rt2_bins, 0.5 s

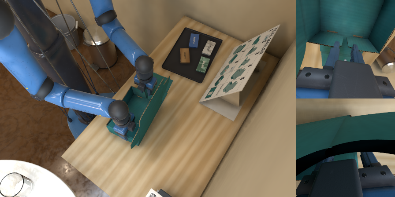R 378 -169 886, 4 2 -100, -1 -100 -2, 60. L 361 52 885, -2 1 -100, -100 1 2, 30. Base. Camera 667 -453 1912, -24 41 -88, 90 44 -4

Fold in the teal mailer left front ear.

0 128 127 118 125 129 127 91 128 128 128 128 128 128 174 128 128 128
